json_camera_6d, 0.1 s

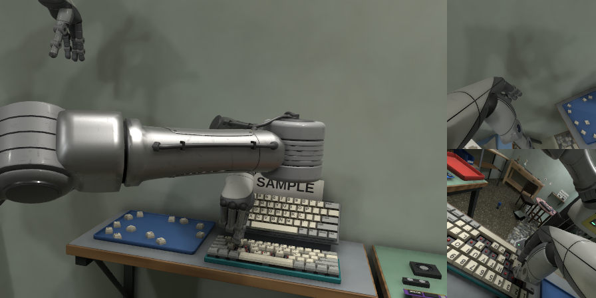R 35 202 937, -7 98 17, -28 14 -95, 4, tips 16 35 134, 17 63 136, 7 47 76, -11 44 67. L -372 -228 978, -7 98 17, -5 16 -98, 104, tips 9 10 133, 25 -112 135, 6 -113 135, -11 -113 131. Base. Camera 407, 6 -98 -17
{"right": {"position": [0.035, 0.202, 0.937], "rotation": [0.958, 0.108, -0.264, -0.277, 0.141, -0.950], "gripper": 0.004, "thumb": [0.016, 0.035, 0.134], "index": [0.017, 0.063, 0.136], "middle": [0.007, 0.047, 0.076], "ring": [-0.011, 0.044, 0.067]}, "left": {"position": [-0.372, -0.228, 0.978], "rotation": [0.996, 0.073, -0.041, -0.053, 0.165, -0.985], "gripper": 0.104, "thumb": [0.009, 0.010, 0.133], "index": [0.025, -0.112, 0.135], "middle": [0.006, -0.113, 0.135], "ring": [-0.011, -0.113, 0.131]}, "base": [0.000, 0.000, 0.000]}

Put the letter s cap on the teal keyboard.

{"right": {"position": [0.034, 0.205, 0.938], "rotation": [0.958, 0.107, -0.265, -0.279, 0.141, -0.950], "gripper": 0.000, "thumb": [0.016, 0.038, 0.133], "index": [0.017, 0.061, 0.135], "middle": [0.007, 0.047, 0.076], "ring": [-0.011, 0.044, 0.068]}, "left": {"position": [-0.372, -0.227, 0.978], "rotation": [0.996, 0.073, -0.041, -0.053, 0.164, -0.985], "gripper": 0.104, "thumb": [0.009, 0.010, 0.133], "index": [0.025, -0.112, 0.135], "middle": [0.006, -0.113, 0.135], "ring": [-0.011, -0.113, 0.131]}, "base": [0.000, 0.000, 0.000]}
